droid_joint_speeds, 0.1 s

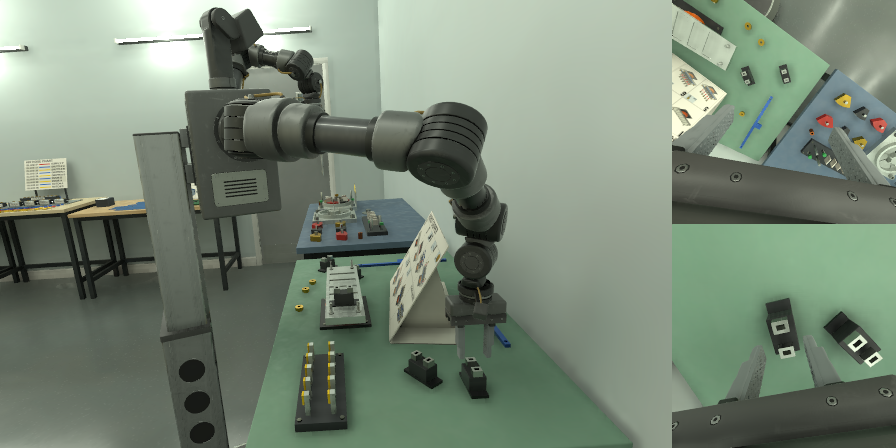R joints 83 54 -124 93 -51 -6 -122, 454 -447 84, 0 0 -100, -94 34 0, 44. L joints -13 141 21 120 -60 42 147, 402 399 522, 0 0 -100, 0 100 0, 110. Torso joints 881. Base. Camera -49 -1048 552, 33 92 -23, 94 -35 -6

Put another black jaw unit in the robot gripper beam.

[-0.08, -0.04, 0.01, -0.09, 0.06, 0.01, 0.01, 0.52, -0.01, 0.00, 0.00, -0.01, 0.00, 0.00, 0.00, 0.00, 0.000, 0.000, 0.000, 0.00]
